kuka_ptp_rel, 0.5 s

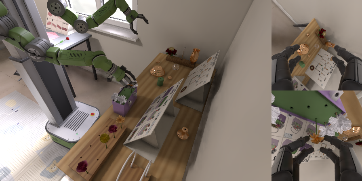R joints -20 -2 39 52 25 -51 -90, 640 70 935, 61 35 -71, -48 87 1, 37, tips 18 -27 146, 18 26 146, -18 16 144, -18 -16 144. L joints 34 -13 46 91 146 98 -27, 511 538 1095, 53 41 -74, 58 46 67, 95, tips 18 56 147, 18 -55 147, -18 -55 147, -18 55 147. Torso joints 845. Base. Camera 909 -557 1535, -26 66 -70, 92 38 2

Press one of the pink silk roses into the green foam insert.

R: PTP_REL {A1 0.24, A2 -1.79, A3 2.92, A4 2.05, A5 0.41, A6 -3.60, A7 1.93}
R: GRIP(46.1)
R: SET_thumb({thumb_x 0.0, thumb_y -0.8, thumb_z 0.6})
R: SET_index({index_x 0.0, index_y 0.2, index_z 0.1})
R: SET_middle({middle_x 0.0, middle_y 6.7, middle_z 1.2})
R: SET_ring({ring_x 0.0, ring_y -6.7, ring_z 1.2})
L: PTP_REL {A1 0.02, A2 -0.08, A3 0.03, A4 0.09, A5 0.01, A6 0.02, A7 -0.02}
L: GRIP(95.5)
